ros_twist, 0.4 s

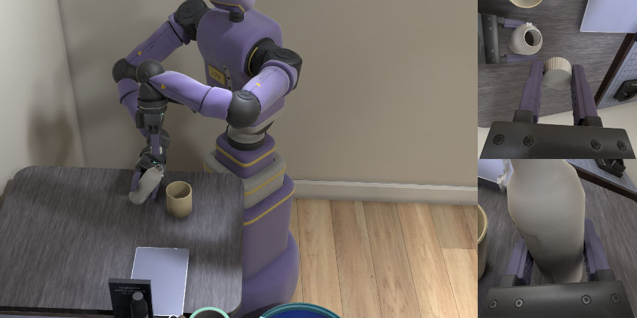R 441 76 71, 77 63 -10, 58 -63 51, 41. L 409 99 213, 19 28 -94, 64 69 33, 25. Camera 1087 1039 1211, -53 -52 -67, -72 69 3

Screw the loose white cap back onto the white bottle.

right_twist: {linear: {x: -0.004, y: -0.003, z: -0.001}, angular: {x: 0.34, y: 0.32, z: -0.03}}
right_gripper: {position: 0.032}
left_twist: {linear: {x: -0.008, y: -0.037, z: -0.004}, angular: {x: -0.20, y: 0.05, z: 1.30}}
left_gripper: {position: 0.000}
